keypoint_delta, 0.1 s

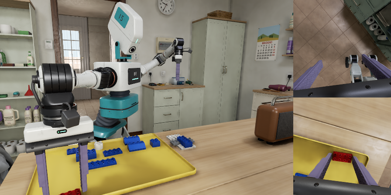R -185 288 368, 0 100 0, -87 0 -50, 68. L 232 98 1343, 0 100 -1, -17 -1 -99, 128. Base. Camera 315, 0 18 98, 100 -1 0

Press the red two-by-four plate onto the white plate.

R500503500501499499501499499 B500500500
